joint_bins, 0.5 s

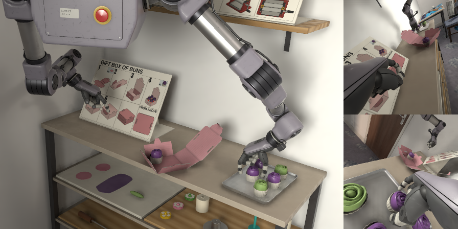R joints -20 49 70 97 -66 -112, 204 -515 32, 0 0 -100, 26 97 0, 41, tips 15 8 124, 24 85 125, 5 44 74, -11 40 66, -27 37 59. L joints 13 0 83 44 -90 -77, 461 142 115, -2 -12 -99, -16 98 -12, 0, tips 33 -78 95, 26 -110 121, 5 -40 63, -11 -38 58, -27 -36 55. Torso joints 680. Base. Camera -1162 -341 764, 93 9 -36, 11 -99 4

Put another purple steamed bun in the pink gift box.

128 128 128 128 128 128 37 129 130 128 128 122 128 128 128 128 128 128 128 128 128 128 128 128 128 128 128 128 0 128 128 128 128 128 128 128 128 128 128 128 128 128 128 128 128 128 128 128
